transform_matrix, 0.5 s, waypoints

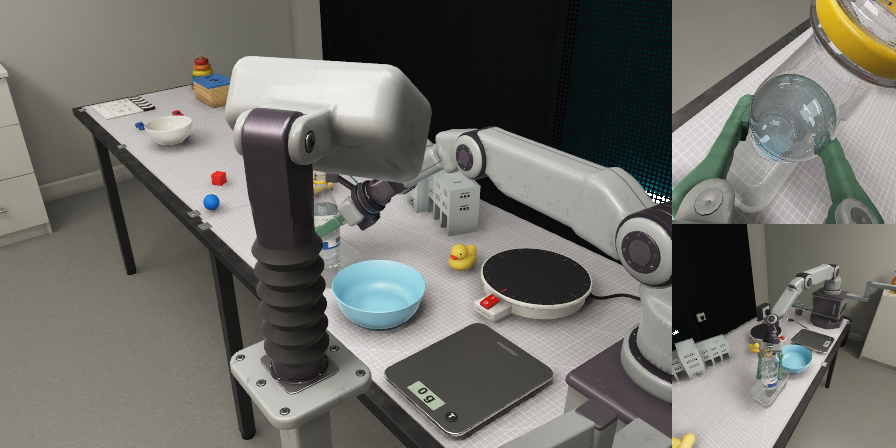R 705 21 852, 68 40 -62, 50 -86 0, 61. Camera -232 578 1442, 75 -47 -47, -55 -83 -5
matrix: 0.534 0.503 0.679 0.705 0.311 -0.864 0.395 0.021 0.786 0.000 -0.618 0.852; gripper: 0.061

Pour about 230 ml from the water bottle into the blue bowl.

matrix: 0.533 0.502 0.681 0.705 0.312 -0.865 0.394 0.020 0.786 0.002 -0.618 0.862; gripper: 0.055
